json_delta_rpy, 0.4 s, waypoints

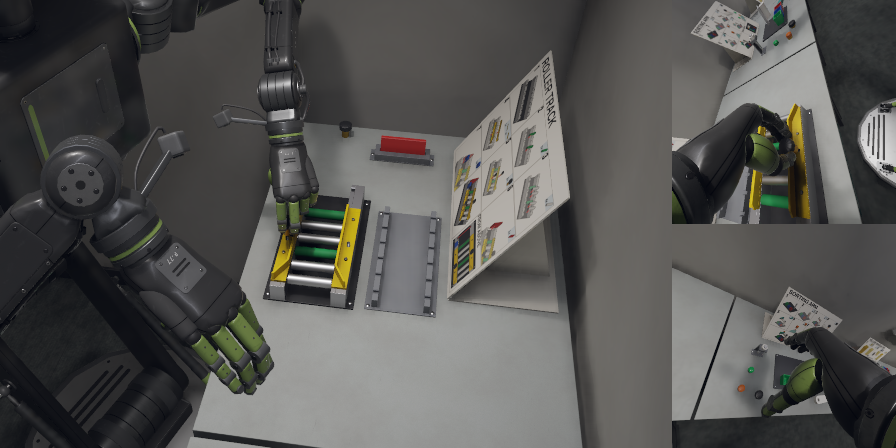R 487 -229 373, 0 0 -100, 100 0 0, 96, tips 15 -12 123, 21 106 124, 4 106 125, -13 107 122, -28 104 102. L 301 211 95, -1 0 -100, -65 76 1, 21, tips 15 -29 124, 24 -64 125, 6 -66 125, -10 -43 57, -22 -41 52. Base. Camera 807 -580 991, -33 64 -70, 88 47 1

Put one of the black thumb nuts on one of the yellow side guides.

{"right": {"position": {"x": -0.2, "y": -0.5, "z": 0.1}, "rotation": {"roll": 0.0, "pitch": -0.1, "yaw": 0.0}}, "left": {"position": {"x": -1.2, "y": 1.4, "z": -8.4}, "rotation": {"roll": -0.3, "pitch": -0.2, "yaw": -0.2}, "grip": 0.07, "thumb": {"thumb_x": 0.0, "thumb_y": -7.1, "thumb_z": -1.8}, "index": {"index_x": 0.1, "index_y": 3.2, "index_z": -0.6}, "middle": {"middle_x": 0.8, "middle_y": 3.5, "middle_z": -1.5}, "ring": {"ring_x": -0.1, "ring_y": -0.1, "ring_z": -0.3}, "little": {"little_x": 0.4, "little_y": 0.1, "little_z": 0.2}}, "base": {"forward": 0.0, "left": -0.1, "turn_left": 0.0}}
